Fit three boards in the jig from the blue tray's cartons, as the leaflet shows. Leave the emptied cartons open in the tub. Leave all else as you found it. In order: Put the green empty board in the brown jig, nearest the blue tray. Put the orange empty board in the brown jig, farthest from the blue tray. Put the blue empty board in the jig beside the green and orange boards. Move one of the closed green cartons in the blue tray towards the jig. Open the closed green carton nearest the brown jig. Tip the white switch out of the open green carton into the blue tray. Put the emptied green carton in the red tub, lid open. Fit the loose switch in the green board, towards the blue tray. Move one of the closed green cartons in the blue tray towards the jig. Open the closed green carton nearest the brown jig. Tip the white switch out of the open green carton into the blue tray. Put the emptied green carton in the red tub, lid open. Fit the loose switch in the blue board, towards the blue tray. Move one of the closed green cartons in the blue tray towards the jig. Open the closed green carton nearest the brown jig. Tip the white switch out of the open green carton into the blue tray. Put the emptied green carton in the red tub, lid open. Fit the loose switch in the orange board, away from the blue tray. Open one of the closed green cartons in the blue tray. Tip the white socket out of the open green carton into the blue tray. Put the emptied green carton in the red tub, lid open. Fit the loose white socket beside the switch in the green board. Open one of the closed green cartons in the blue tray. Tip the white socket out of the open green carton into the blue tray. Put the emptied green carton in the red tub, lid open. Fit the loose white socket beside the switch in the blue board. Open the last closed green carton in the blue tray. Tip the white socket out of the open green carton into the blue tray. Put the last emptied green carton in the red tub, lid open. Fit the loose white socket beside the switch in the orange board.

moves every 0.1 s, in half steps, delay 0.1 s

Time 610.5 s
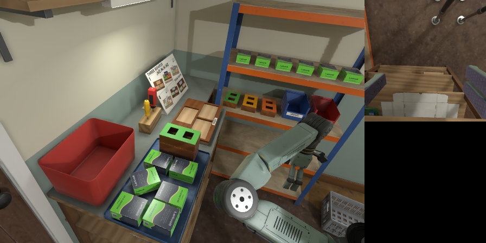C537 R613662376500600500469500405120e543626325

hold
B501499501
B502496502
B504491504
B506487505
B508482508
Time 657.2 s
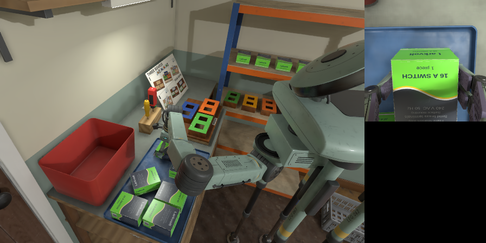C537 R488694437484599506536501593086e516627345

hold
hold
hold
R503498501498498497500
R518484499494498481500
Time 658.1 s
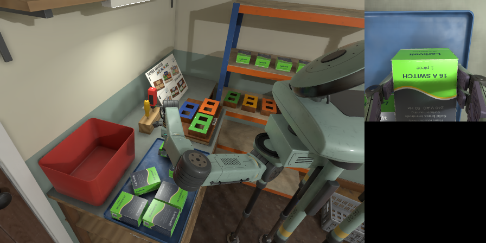C537 R498689436504600498535500594084e515626349

R555488496485500462500
R523492500483500454500
R500496504482500448500
R486496508481500446500
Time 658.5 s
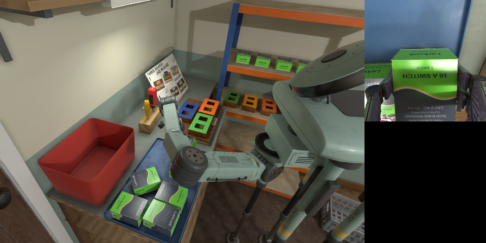C537 R507687435532594489535499594084e510630357

R483498507482502453500e470532572
R489498504488502470500e484516548
hold
hold
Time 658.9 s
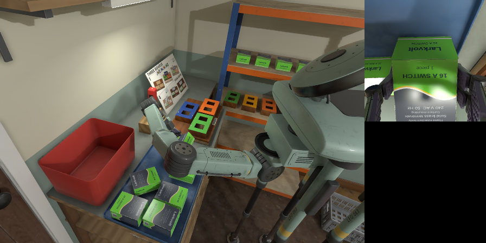C537 R504686437557580479535499594084e506634367

hold
hold
hold
hold
R511488496
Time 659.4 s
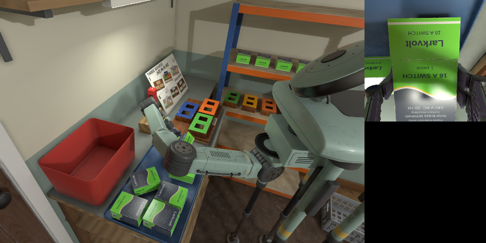C537 R504686436556580479535499593084e506634367

R525474491
R530466488
R530462488
R522454490
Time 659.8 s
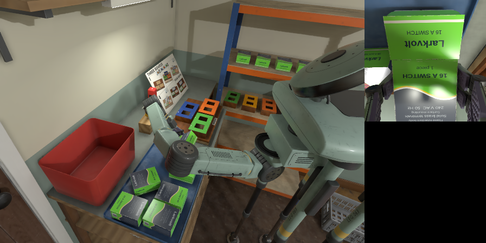C537 R509681435556580479536499593084e508630363

R511442491500500504500
R489432488503500514500
R464424481507500524500
R435422471509500532500
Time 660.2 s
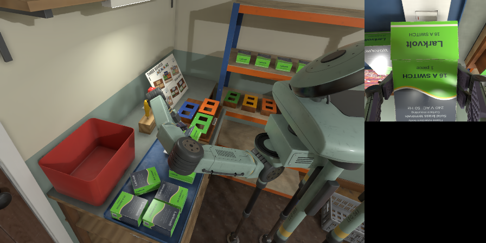C537 R509669432550584481535500593084e512622360

R412424463508500539500
R397424457509500541500
R392424456510500538500
R389426455510500533500
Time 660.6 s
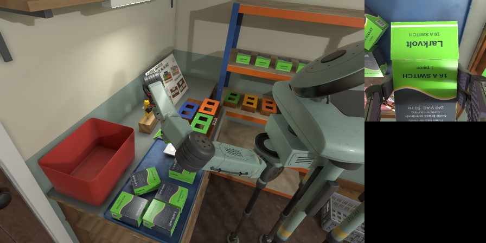C537 R491653425527595487535503594084e518613355

R385432453509498532500
R383450452509498532500
R373462448509500532500
R370480446508500530500
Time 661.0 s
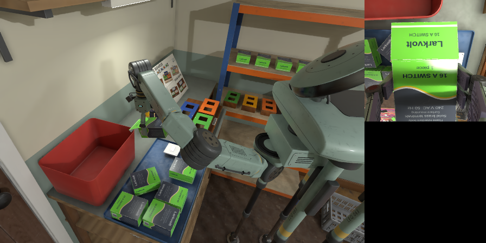C537 R468640415506600494533503594084e520610355

R369492448508498530500
R368500447509498527500
R370504446509500525500
R373514448507500521500
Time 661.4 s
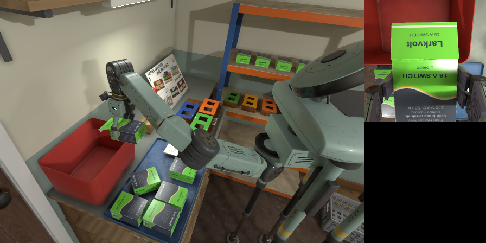C537 R441638403488599501532503595084e517613358

R384528454505498518500
R399556461503498514500
R419586468
R438614476502500503500
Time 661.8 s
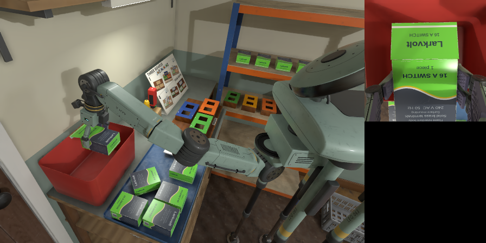C537 R420645394478598505531502595084e511621364

R452630481
R459638484501500497500
R467632487499500494500
R474622492498500492500
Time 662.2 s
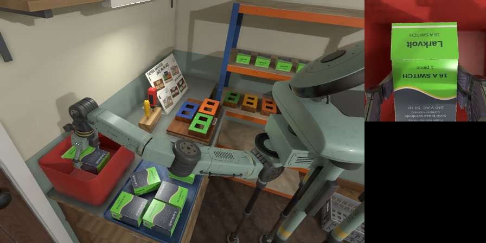C537 R410671389480598506531501595084e507634364

R481608495499500494500
R491586496
R497568499
R500536500
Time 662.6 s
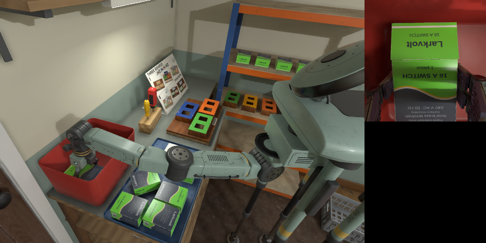C537 R407692388483598505530500595084e505643365

R501514502
hold
R500502500
R500502500500500500514
R500502500500500500510
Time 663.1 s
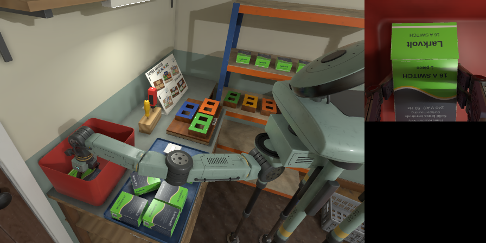C537 R407694388483598505531500595084e505644364

hold
hold
hold
hold
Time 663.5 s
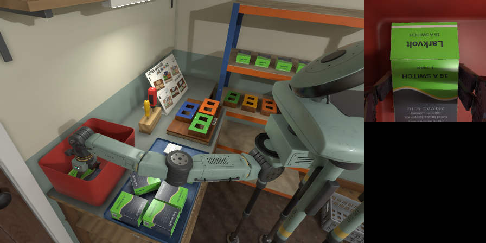C537 R407695388483598505531500595094e505644364

R500492500
R500456500
R503418501
R514396508
R528398516499500498500
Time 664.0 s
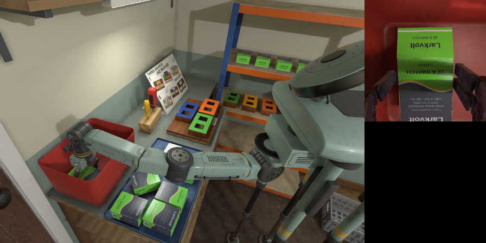C537 R407684388483598505531500595094e505638367

R550404527498500497500
R568406535500500496500
R581410541499502494500
R586412545499502494500
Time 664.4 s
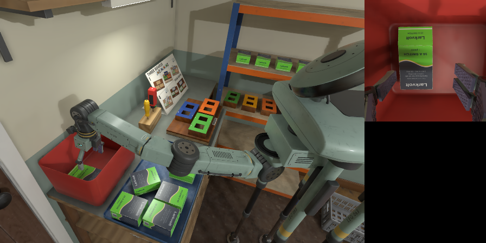C537 R418664395484599504531500595094e510627361

R592418551499502494500
R596428551499500494500
R602448554498500492500
R607470558499502491500
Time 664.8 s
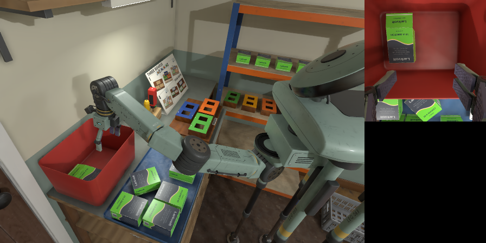C537 R437647405487599503531501595094e516617355

R612490563499502491500
R615504563499500491500
R615518563499500491500
R610532559499502491500
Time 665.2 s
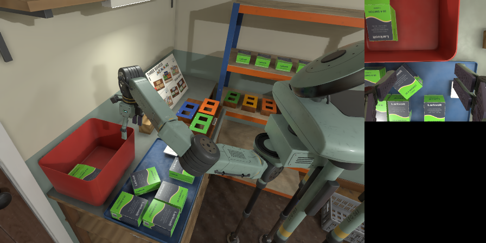C537 R460646418492600502532501595094e520613350

R605554555499502491500
R597572553499502491500e491522489
R592586551e474550494
R588594549500500493500e471556498
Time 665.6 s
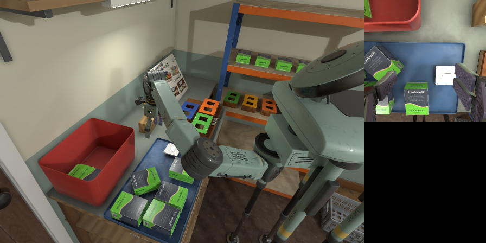C537 R481657429496600500533501594094e519617348

R577594541e477546504
R564592535500502496500
R544586525500502496500
R527576515
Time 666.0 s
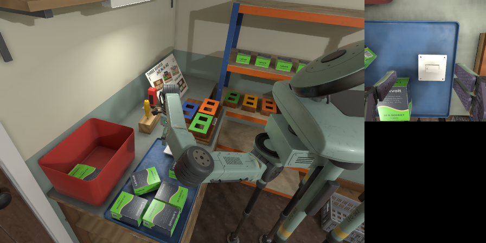C537 R495676437498600500534501594094e515625349

R513546506
R505518501
hold
hold
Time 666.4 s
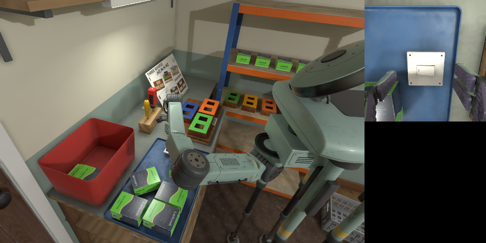C537 R498685438500600500534500594094e514628349

R502502499502500499500
R506508499
R506522499
R503534501
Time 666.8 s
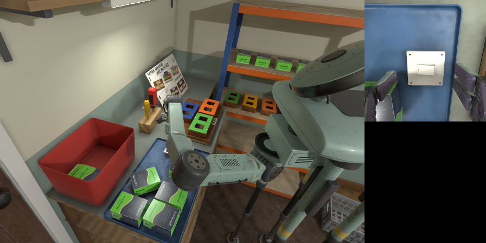C537 R499686438500600501534499594094e514629349

R500538500
R500534500
R500520500
R500508500
